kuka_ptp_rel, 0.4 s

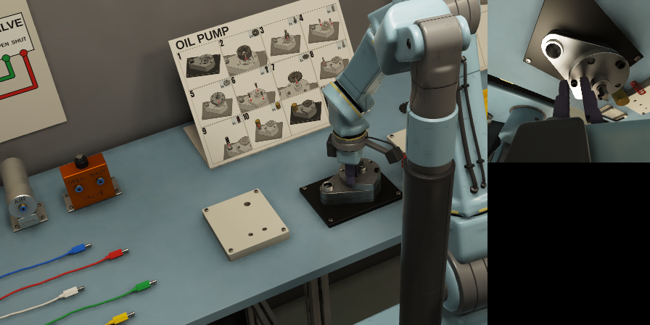R joints 8 15 11 131 -15 40 -50, 414 6 72, 0 0 -100, 73 -69 0, 16. Torso joints 437. Camera -518 540 972, 75 -25 -61, -40 -91 -12

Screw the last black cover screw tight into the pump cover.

PTP_REL {A1 9.55, A2 0.25, A3 10.04, A4 0.58, A5 -4.99, A6 0.15, A7 -42.44}
